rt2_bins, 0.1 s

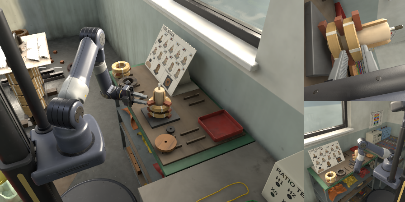R 441 148 94, 70 -71 -1, 1 1 100, 29. Base. Camera 119 -799 881, 28 73 -62, 92 -39 -4

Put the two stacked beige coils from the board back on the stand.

0 121 138 129 128 128 130 188 128 128 128
